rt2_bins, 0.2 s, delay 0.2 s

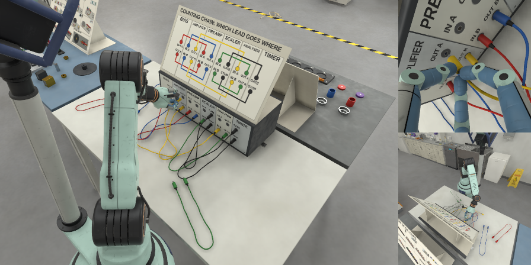R 518 367 126, 73 0 -68, -68 -1 -73, 8, tips 0 -21 147, 8 -3 141, -6 -3 140. Base. Camera -130 -355 925, 52 46 -72, 66 -75 0

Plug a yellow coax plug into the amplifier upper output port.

0 132 128 127 128 128 128 229 128 128 128 128 128 128 128 128 128 128 128 128
